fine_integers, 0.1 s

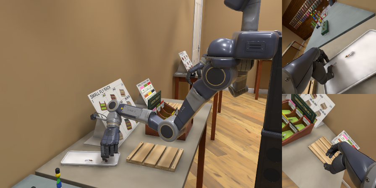R 416 -498 216, 0 1 -100, 91 42 0, 24, tips 15 27 124, 24 66 125, 7 66 125, -10 40 66, -21 39 59. L 513 322 19, -6 13 -99, 40 -90 -14, 7, tips 18 -32 106, 18 -63 108, 6 -44 74, -10 -40 66, -21 -39 60. Base. Camera -115 1057 576, 50 -82 -26, -85 -52 0
41586,-49804,21579,-16894,-26456,-77,2401,1469,2702,12401,2356,6615,12531,657,6590,12499,-953,3994,6588,-2148,3945,5902,51292,32213,1885,-29395,-6273,440,655,1775,-3182,10588,1792,-6320,10828,596,-4353,7373,-958,-4048,6589,-2127,-3893,5960,0,0,0

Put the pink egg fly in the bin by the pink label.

41583,-49809,21576,-16893,-26456,-71,2384,1479,2683,12403,2354,6620,12529,655,6595,12496,-955,3986,6587,-2110,3943,5859,51311,32231,543,-29343,-6484,456,593,1771,-3121,10651,1790,-6299,10817,589,-4368,7399,-960,-4050,6601,-2066,-3911,5914,2,2,1
